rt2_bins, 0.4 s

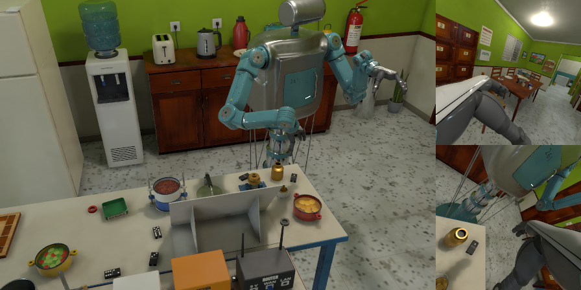R 390 -222 226, 19 10 -98, -51 86 -1, 96, tips 15 -27 114, 21 121 115, 4 121 116. L 504 159 457, 66 -57 -50, -71 -69 -14, 96, tips 15 12 123, 21 -106 124, 4 -106 125. Base. Camera 1378 -1146 1097, -74 39 -54, 48 88 -2

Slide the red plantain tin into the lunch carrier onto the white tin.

0 128 128 128 128 128 128 0 128 128 128 128 128 128 128 128 128 128 128 128 128 128 128 0 128 128 128 128 128 128 128 128 128 128 128 128
